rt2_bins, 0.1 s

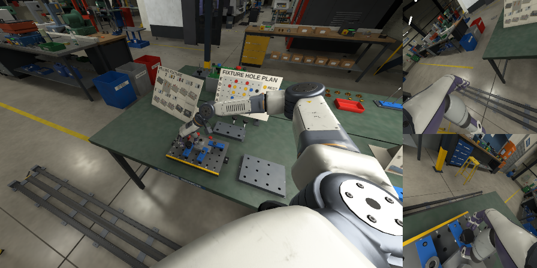R 543 -184 959, 0 -1 -100, 36 93 -1, 44, tips 15 17 124, 24 76 125, 6 76 125, -10 40 66, -22 39 59. L 412 464 1216, 0 0 -100, -100 0 0, 96, tips 15 12 123, 21 -106 124, 4 -106 125, -13 -107 122, -28 -104 102. Base. Head -28 47. Camera 120 -38 1498, 61 -32 -73, -47 -88 0

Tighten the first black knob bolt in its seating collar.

0 128 128 128 126 129 165 136 128 128 128 128 128 128 128 128 128 128 128 128 128 128 128 128 128 128 128 128 128 0 128 128 128 128 128 128 128 128 128 128 128 128 128 128 128 128 128 128 128 128
